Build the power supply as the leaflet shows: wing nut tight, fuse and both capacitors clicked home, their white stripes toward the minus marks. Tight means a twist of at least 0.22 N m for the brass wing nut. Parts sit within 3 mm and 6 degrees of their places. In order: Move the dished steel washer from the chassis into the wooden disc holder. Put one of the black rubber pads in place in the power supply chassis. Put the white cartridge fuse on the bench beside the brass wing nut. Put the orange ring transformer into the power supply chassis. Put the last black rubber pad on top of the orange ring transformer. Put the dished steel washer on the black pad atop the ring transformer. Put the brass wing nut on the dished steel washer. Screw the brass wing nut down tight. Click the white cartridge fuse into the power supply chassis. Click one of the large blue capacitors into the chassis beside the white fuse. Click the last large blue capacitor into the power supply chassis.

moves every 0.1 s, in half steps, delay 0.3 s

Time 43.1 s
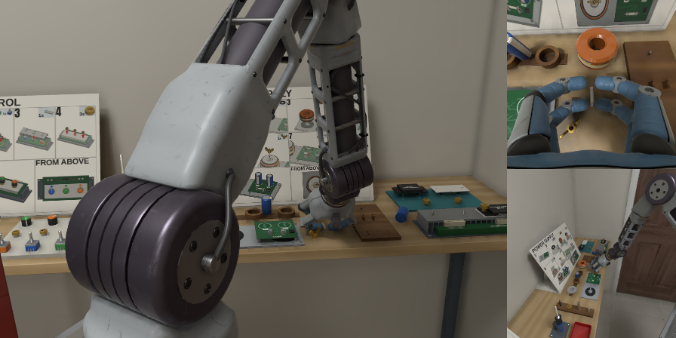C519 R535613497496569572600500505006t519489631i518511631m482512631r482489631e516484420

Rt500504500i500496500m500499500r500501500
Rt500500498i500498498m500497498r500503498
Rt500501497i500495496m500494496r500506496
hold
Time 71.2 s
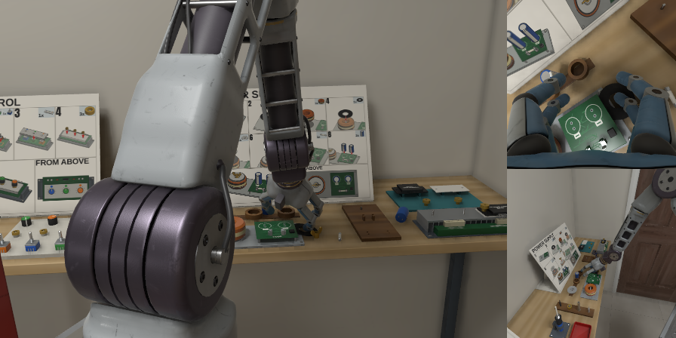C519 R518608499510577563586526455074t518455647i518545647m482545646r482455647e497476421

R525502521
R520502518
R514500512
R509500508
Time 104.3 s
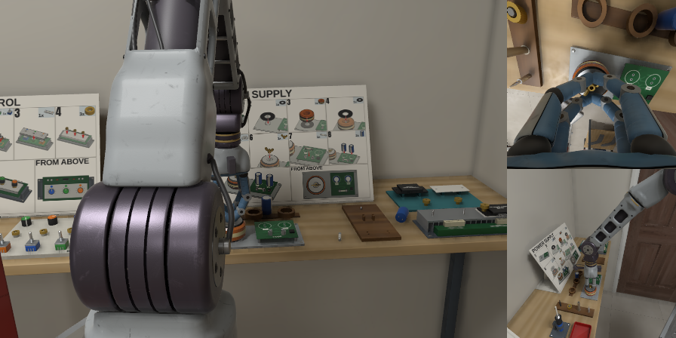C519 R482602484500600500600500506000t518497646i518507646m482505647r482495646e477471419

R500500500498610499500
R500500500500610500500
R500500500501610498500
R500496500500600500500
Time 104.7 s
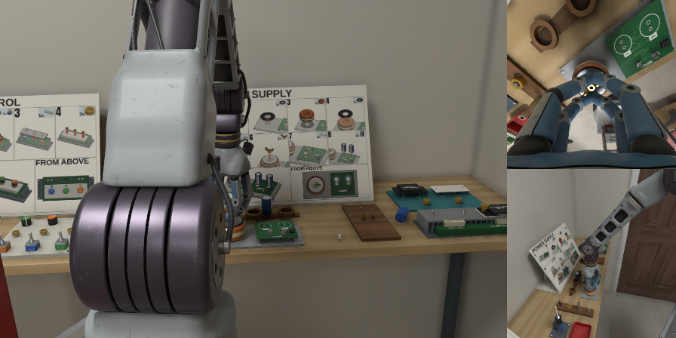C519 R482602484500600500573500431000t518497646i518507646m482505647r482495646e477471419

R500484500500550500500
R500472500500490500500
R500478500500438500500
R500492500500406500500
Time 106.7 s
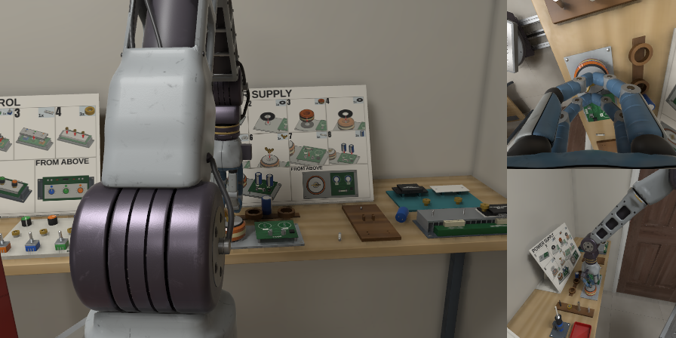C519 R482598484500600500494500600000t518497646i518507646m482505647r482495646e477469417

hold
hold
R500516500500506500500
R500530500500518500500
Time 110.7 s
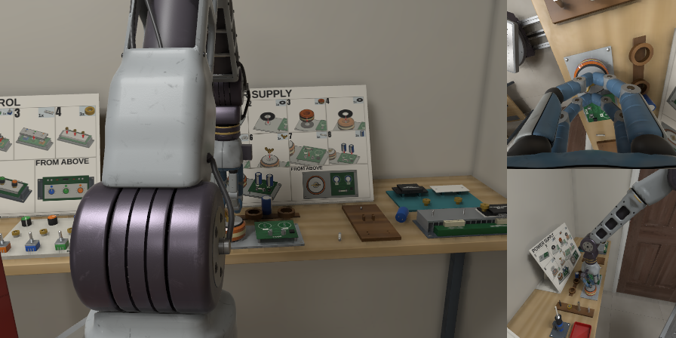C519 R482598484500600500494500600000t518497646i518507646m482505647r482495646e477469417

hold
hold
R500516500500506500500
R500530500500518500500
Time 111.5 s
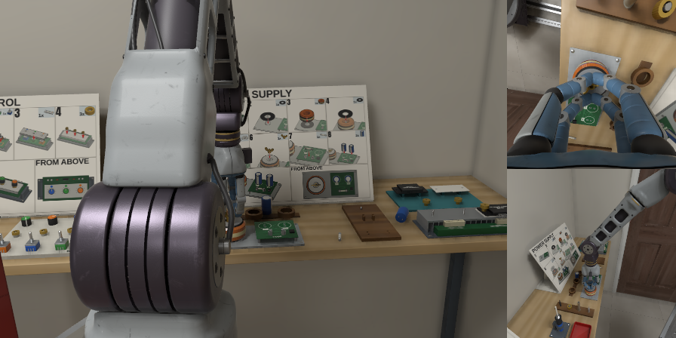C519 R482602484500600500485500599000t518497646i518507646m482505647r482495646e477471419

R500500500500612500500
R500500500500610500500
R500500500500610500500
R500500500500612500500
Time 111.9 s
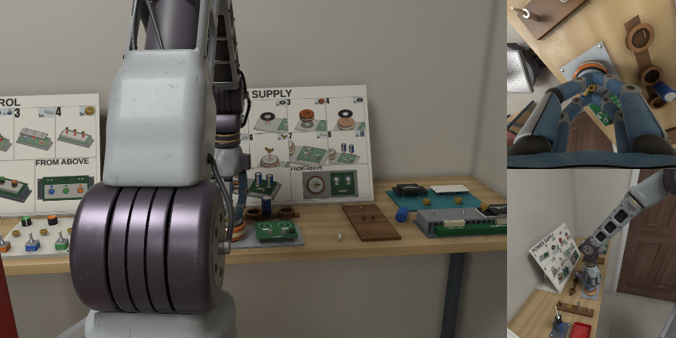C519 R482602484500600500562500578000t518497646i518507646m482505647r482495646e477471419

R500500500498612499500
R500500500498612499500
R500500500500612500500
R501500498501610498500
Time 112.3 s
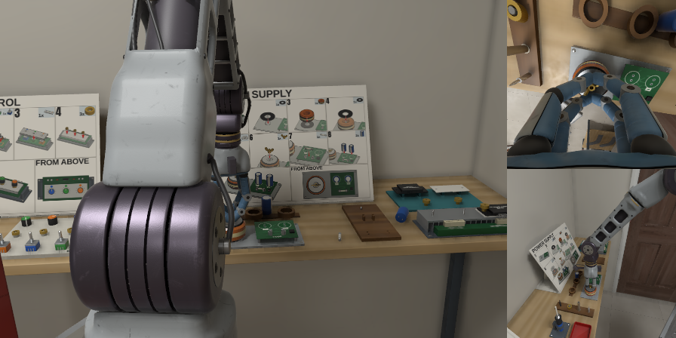C519 R482602484500600500600500507000t518497646i518507646m482505647r482495646e477471419

R501500498501610498500
R500500500500612500500
R500500500500612500500
R500498500498600499500
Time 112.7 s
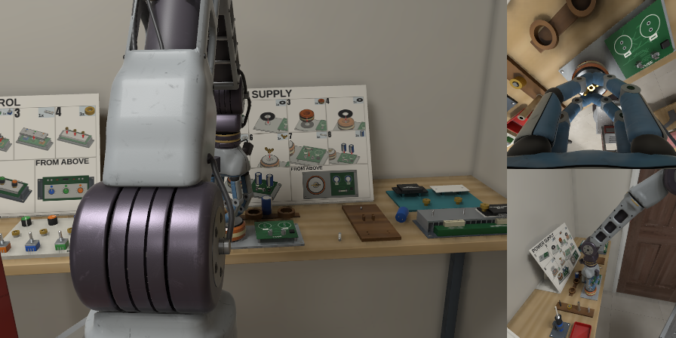C519 R482602484500600500573500432000t518497646i518507646m482505647r482495646e477471419

R500484500500550500500
R500474500500490500500
R500478500500438500500
R499494502500406500500
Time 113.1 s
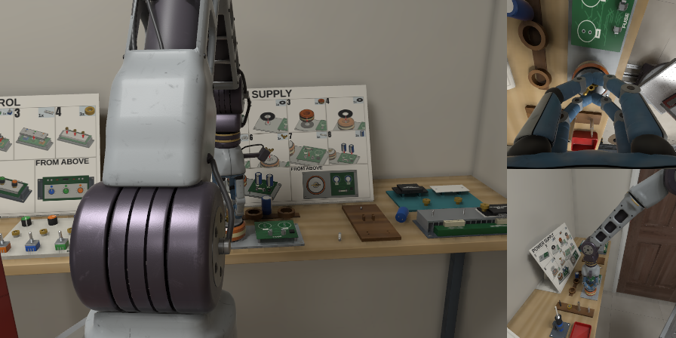C519 R482601484500600500518500402000t518497646i518507646m482505647r482495646e477470419

R500500500500394500500
R500500500500392500500
R500500500499392502500
R500500500499392502500
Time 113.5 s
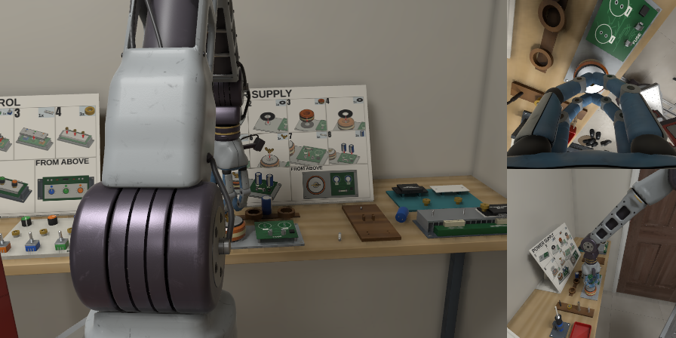C519 R482598484500600500570500429000t518497646i518507646m482505647r482495646e477469417

R500500500500392500500
R500498500502392501500
R500500500502392501500
R500500500500392500500
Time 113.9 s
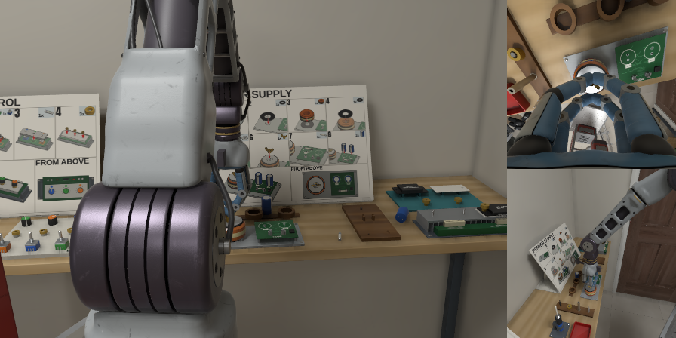C519 R482598484500600500600500501000t518497646i518507646m482505647r482495646e477469417

R500500500500392500500
R500500500500392500500
R500500500500392500500
R500500500499392502500
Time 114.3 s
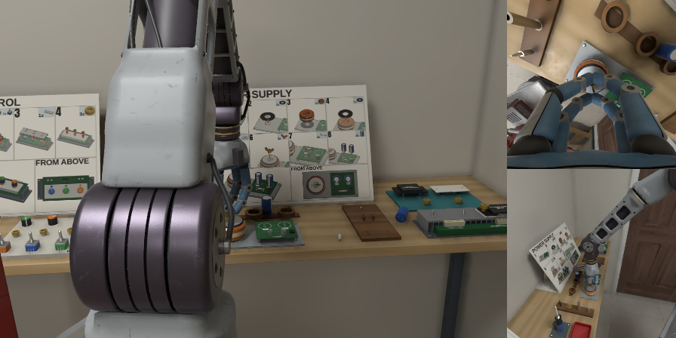C519 R482598484500600500568500573000t518497646i518507646m482505647r482495646e477469417

R500500500499392502500
R500500500500400500500
R500500500500436500500
hold
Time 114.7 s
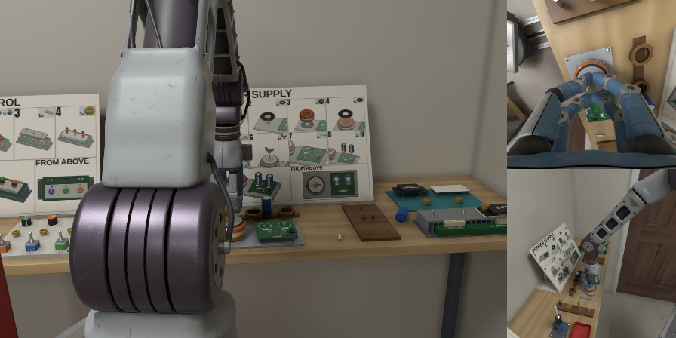C519 R482598484499600500494500600000t518497646i518507646m482505647r482495646e477469417

hold
hold
R500516500500506500500
R500530500500518500500
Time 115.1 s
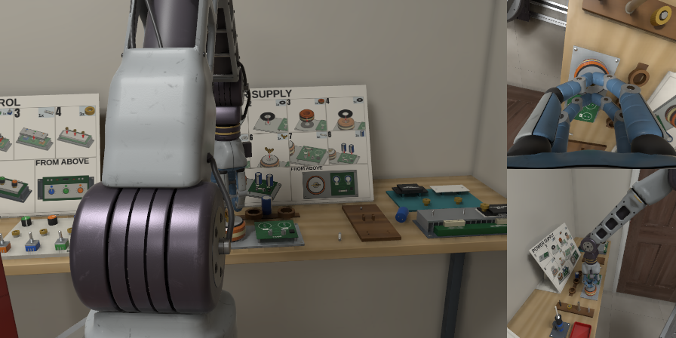C519 R482598484500600500467500594000t518497646i518507646m482505647r482495646e477469417

R500524500500554500500
R500508500500590500500
R500500500501608498500
R500500500501610498500
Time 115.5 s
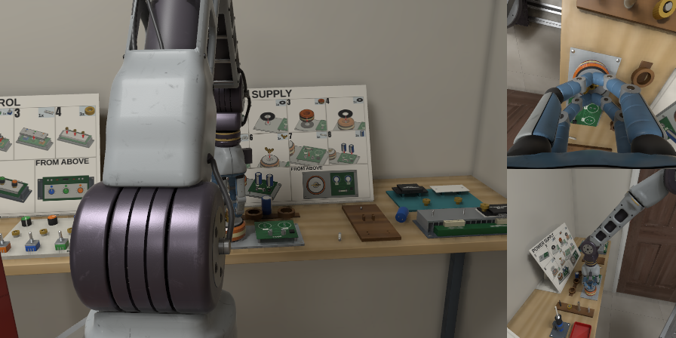C519 R482602484500600500485500599000t518497646i518507646m482505647r482495646e477471420

R500500500500612500500
R500500500500612500500
R500500500500612500500
R500500500500610500500
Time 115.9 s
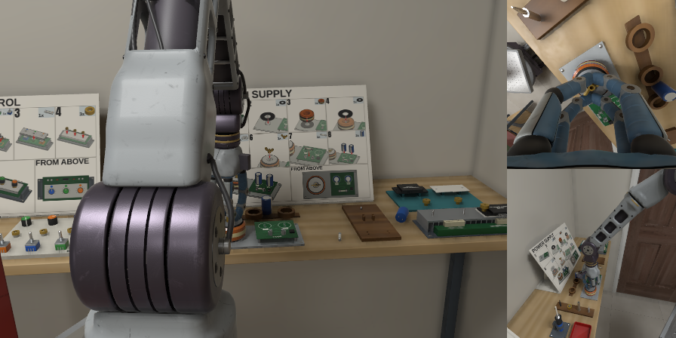C519 R482602484500600500562500579000t518497646i518507646m482505647r482495646e477471419

R500500500500610500500
R500500500500612500500
R500500500498612499500
R500500500498612499500
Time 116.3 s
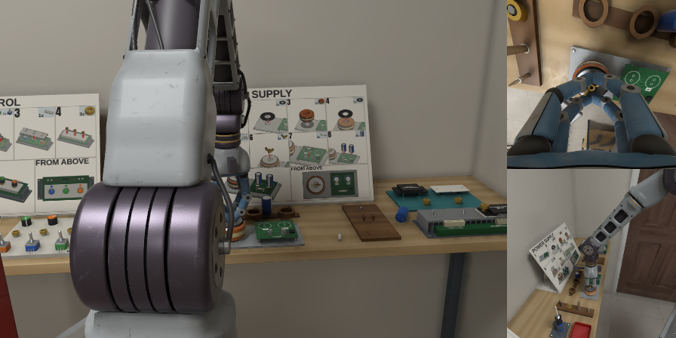C519 R482602484500600500600500508000t518497646i518507646m482505647r482495646e477471419

R500500500500612500500
R501500498500610500500
R501500498500610500500
R500498500499602497500
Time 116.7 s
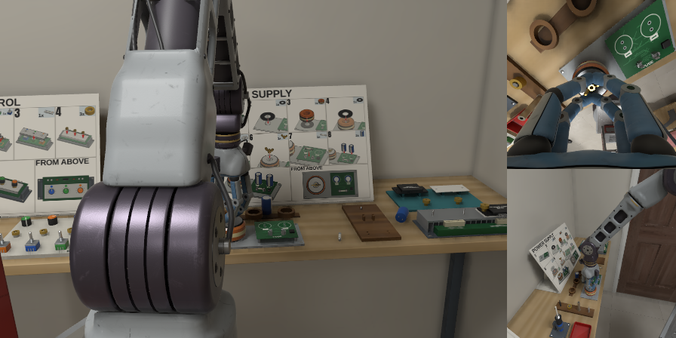C519 R482602484499600500573500431000t518497646i518507646m482505647r482495646e477471419

R500486500498550499500
R500474500500488500500
R500478500500438500500
R499492502500408500500
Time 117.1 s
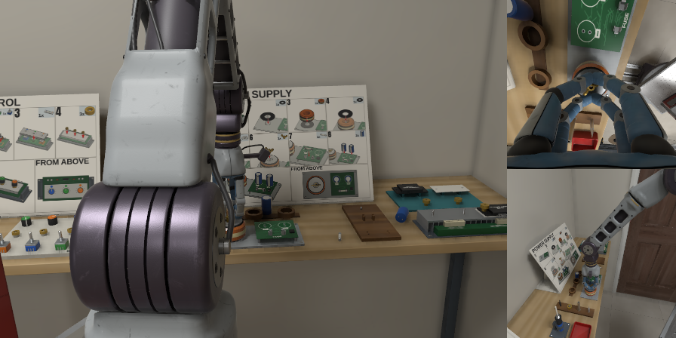C519 R482601484500600500518500402000t518497646i518507646m482505647r482495646e477470419

R500500500500394500500
R500500500500392500500
R500500500499392502500
R500500500499392502500
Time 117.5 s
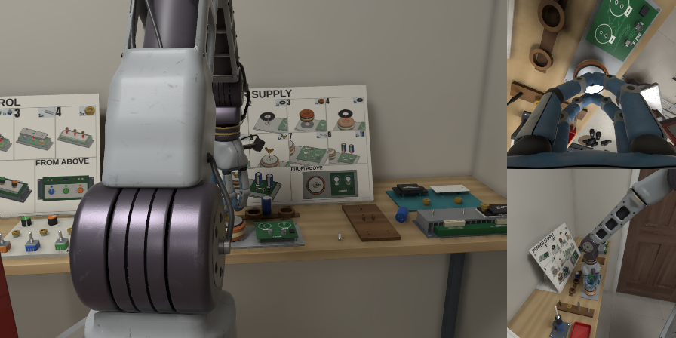C519 R482598484500600500570500429000t518497646i518507646m482505647r482495646e477469417

R500500500502392501500
R500500500502392501500
R500500500500392500500
R500500500500392500500
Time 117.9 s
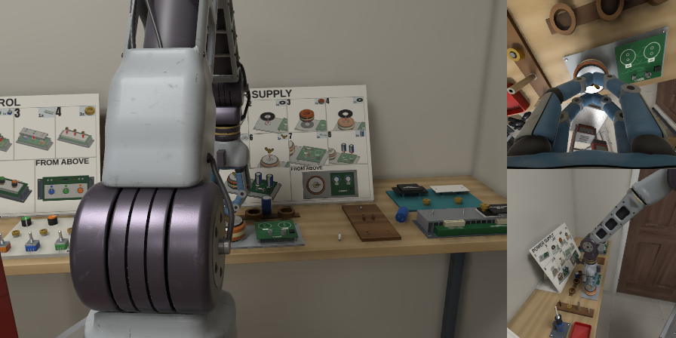C519 R482598484500600500600500501000t518497646i518507646m482505647r482495646e477469417

R500500500499392502500
R500500500499392502500
R500500500500392500500
R500500500502392501500
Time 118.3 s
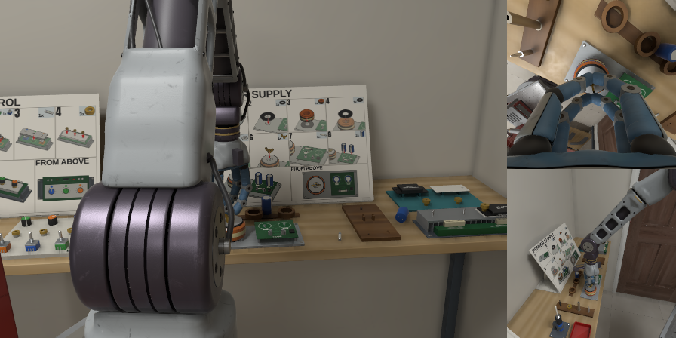C519 R482598484500600500568500573000t518497646i518507646m482505647r482495646e477469417

R500500500500392500500
R500500500500400500500
R500500500500436500500
hold
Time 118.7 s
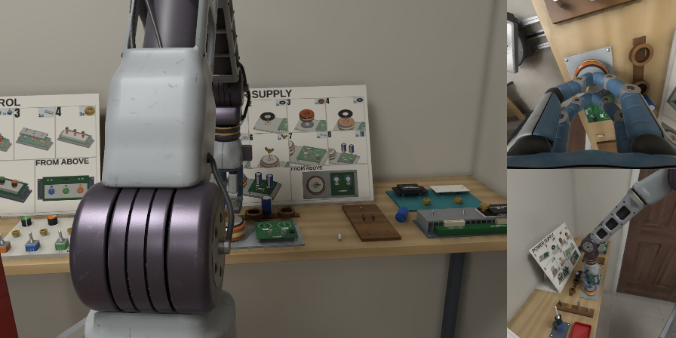C519 R482598484500600500494500600000t518497646i518507646m482505647r482495646e477469417

hold
hold
R500516500500506500500
R500528500500518500500
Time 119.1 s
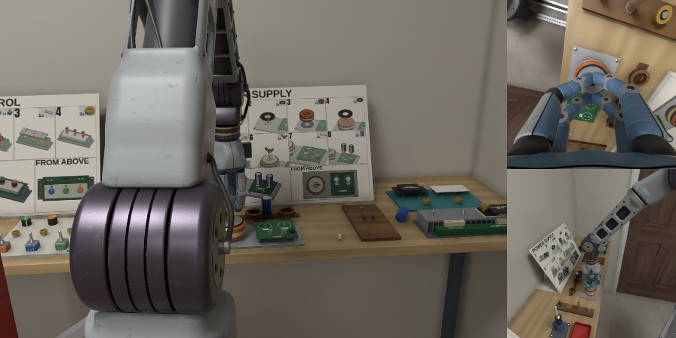C519 R482598484500600500467500594000t518497646i518507646m482505647r482495646e477469417

R500522500500554500500
R500508500500590500500
R500502500500608500500
R500502500500610500500
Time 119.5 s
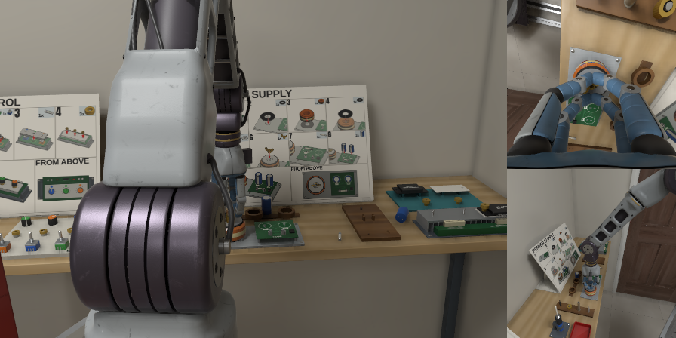C519 R482602484500600500485500599000t518497646i518507646m482505647r482495646e477471419

R500500500500612500500
R500500500500612500500
R500500500500612500500
R500502500498610499500
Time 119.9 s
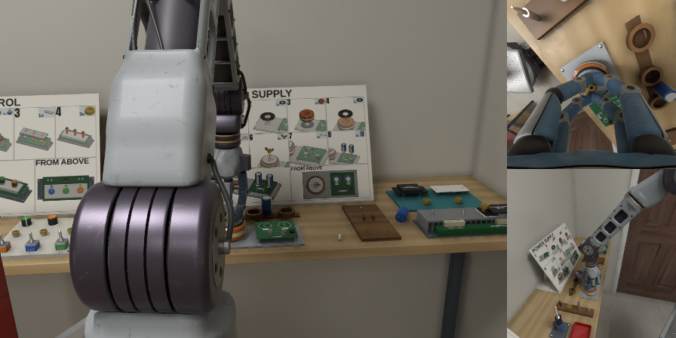C519 R482602484500600500562500579000t518497646i518507646m482505647r482495646e477471419

R500500500498610499500
R500500500500612500500
R500500500501612498500
R500500500501612498500
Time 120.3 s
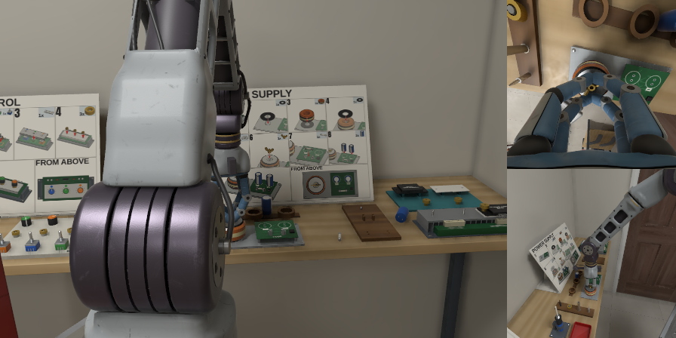C519 R482602484500600499600500508000t518497646i518507646m482505647r482495646e477471420

R500500500500612500500
R501500498500610500500
R501500498498610499500
R500498500500602500500
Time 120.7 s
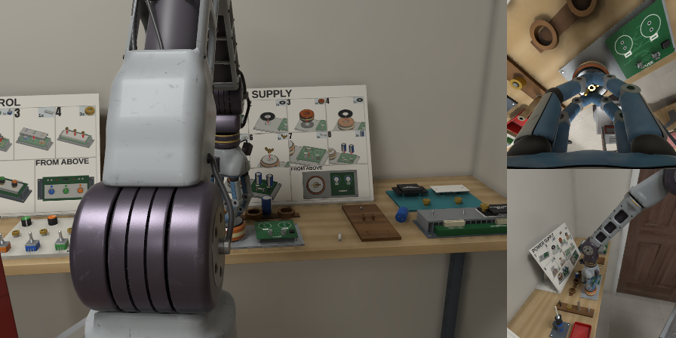C519 R482602484500600500573500431000t518497646i518507646m482505647r482495646e477471419

R500486500500550500500
R500472500500488500500
R500478500500438500500
R499492502500408500500
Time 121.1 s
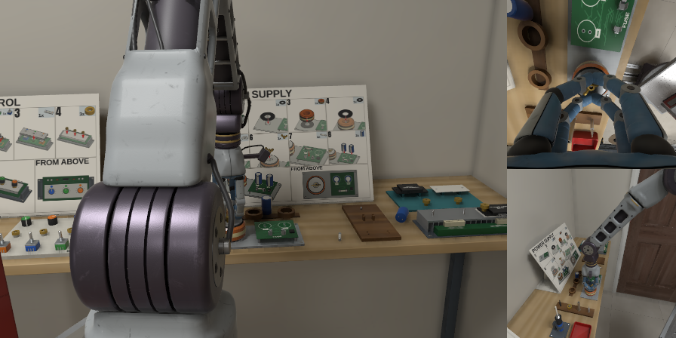C519 R482601484500600500518500402000t518497646i518507646m482505647r482495646e477470419

R499500502500394500500
R500500500500392500500
R500500500500392500500
R500500500500392500500
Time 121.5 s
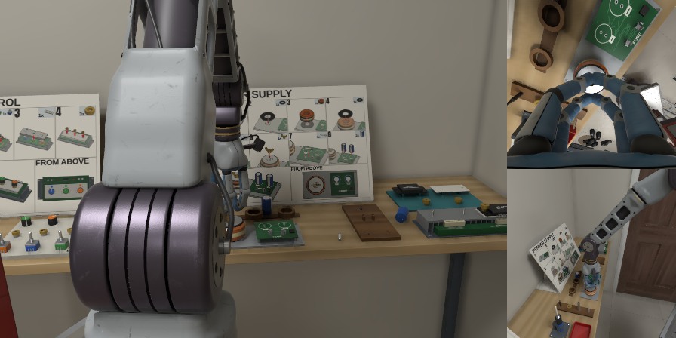C519 R482598484500600500570500429000t518497646i518507646m482505647r482495646e477469417

R500500500499392502500
R500500500499392502500
R500500500500392500500
R500500500502392501500
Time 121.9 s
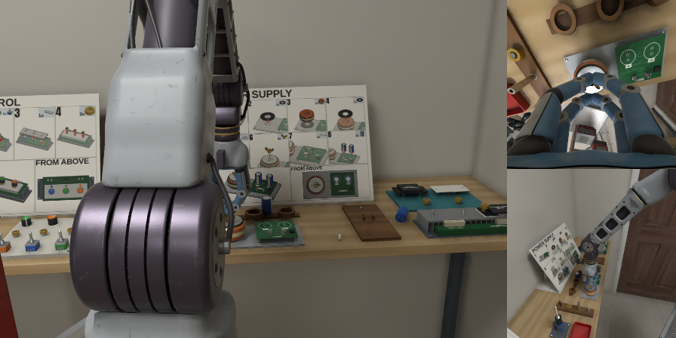C519 R482598484500600500600500501000t518497646i518507646m482505647r482495646e477469417

R500500500502392501500
R502500501500392500500
R500500500500392500500
R500500500500392500500
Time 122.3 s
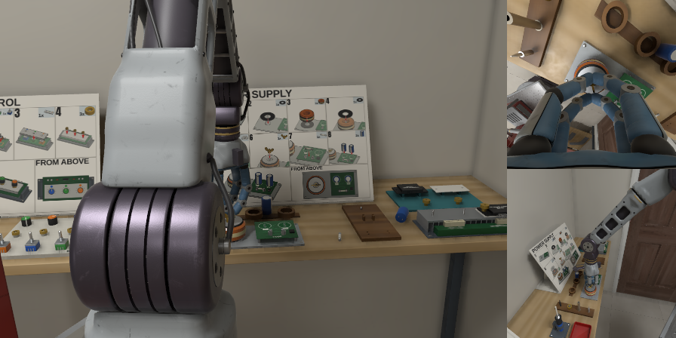C519 R482598484500600500568500573000t518497646i518507646m482505647r482495646e477469417

R500500500500392500500
R500500500500400500500
R500500500499436502500
hold
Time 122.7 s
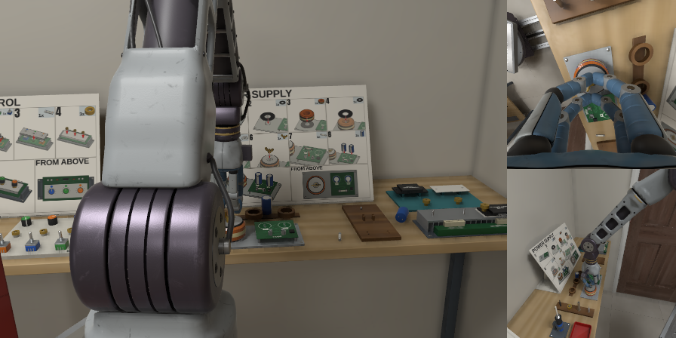C519 R482598484500600500494500600000t518497646i518507646m482505647r482495646e477469417

hold
hold
R500516500500506500500
R500530500501518498500
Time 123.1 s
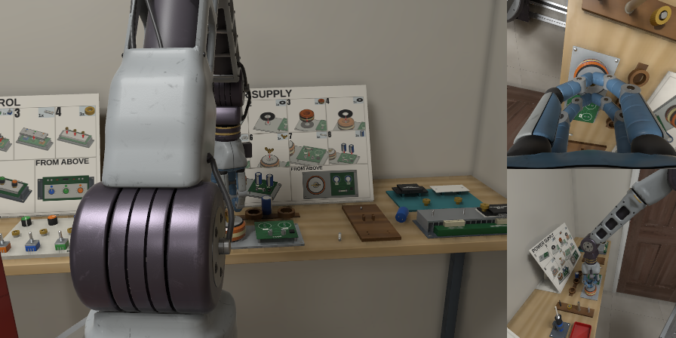C519 R482598484499600500467500594000t518497646i518507646m482505647r482495646e477469417

R500524500501554498500
R500508500500590500500
R500500500500608500500
R500500500500610500500
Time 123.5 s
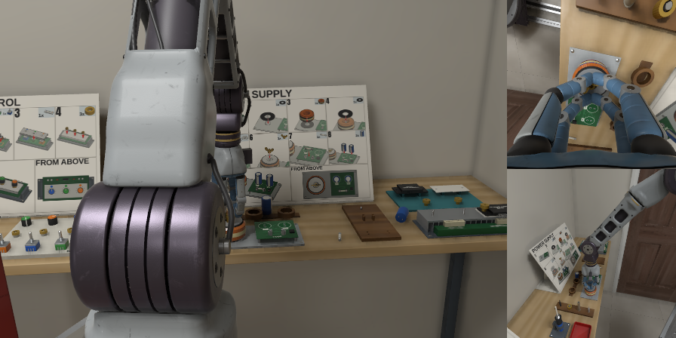C519 R482602484500600500485500599000t518497646i518507646m482505647r482495646e477471419

R500500500500610500500
R500502500500612500500
R500500500500612500500
R500500500500612500500
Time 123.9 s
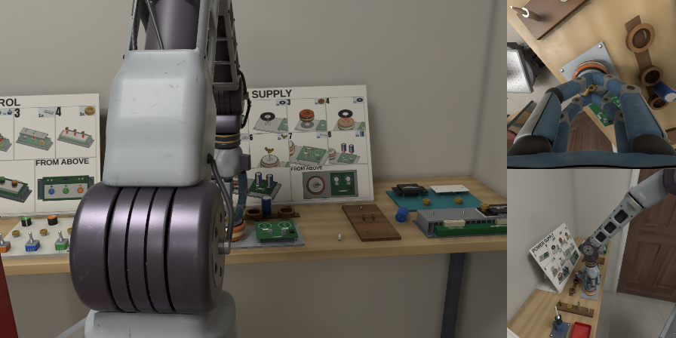C519 R482602484500600500561500579000t518497646i518507646m482505647r482495646e477471420

R500500500498612499500
R500500500498612499500
R500500500500610500500
R501500498500610500500
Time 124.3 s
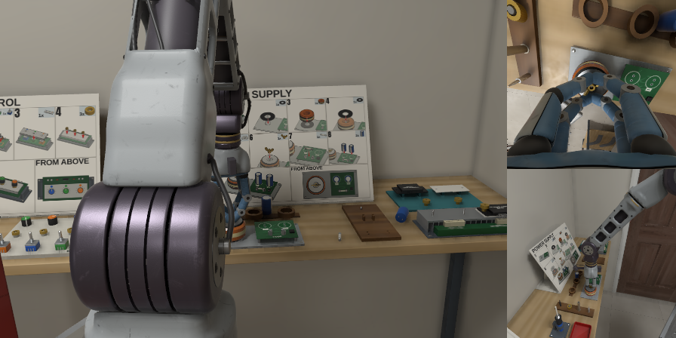C519 R482602484500600500600500507000t518497646i518507646m482505647r482495646e477471420

R500500500500612500500
R500500500499612497500
R500500500499612497500
R500498500500600500500
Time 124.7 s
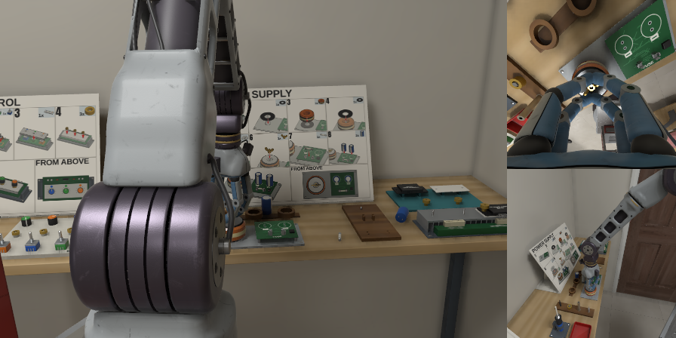C519 R482602484499600500573501432000t518497646i518507646m482505647r482495646e477471420

R500486500500548500500
R500474500500490500500
R500478500500438500500
R500492500500406500500
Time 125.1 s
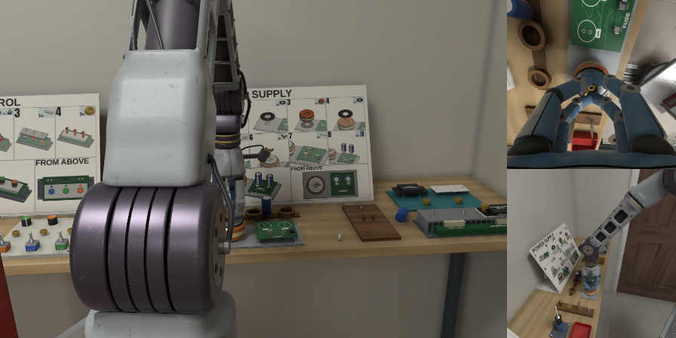C519 R482601484500600500518500402000t518497646i518507646m482505647r482495646e477470419

R500500500500394500500
R500500500500392500500
R500500500499392502500
R500500500499392502500
